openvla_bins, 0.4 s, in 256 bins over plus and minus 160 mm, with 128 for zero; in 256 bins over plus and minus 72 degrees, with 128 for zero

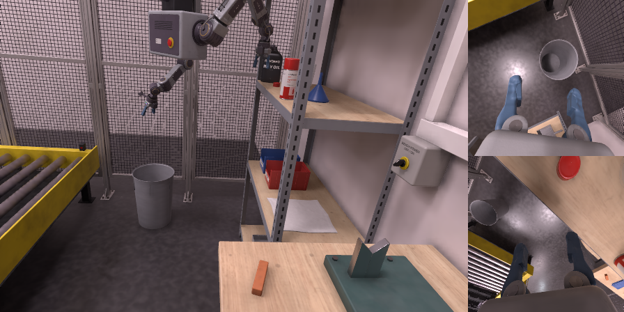R 148 -486 1516, -9 92 38, 88 25 -41, 61. L -558 -282 1833, -39 74 54, 56 -28 78, 72. Base. Camera 1468, 8 -92 -39

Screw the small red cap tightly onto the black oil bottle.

128 128 128 128 128 128 216 128 128 128 128 128 128 255 139 133 134
